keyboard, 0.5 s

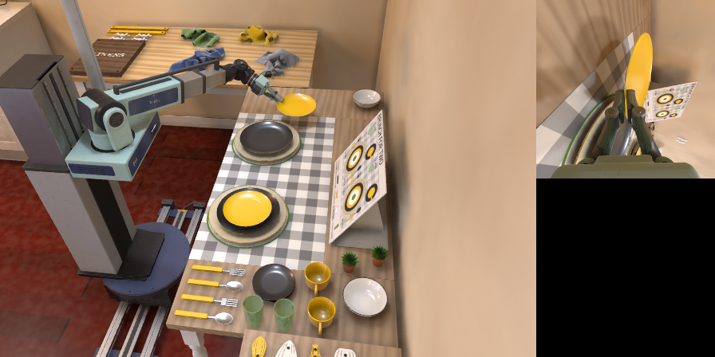R 6 1094 1679, 78 45 -42, 40 -89 -22, 3. Camera 1181, -3 68 73, 100 4 0

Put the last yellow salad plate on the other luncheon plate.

> a77 f4 s89 e16 x2
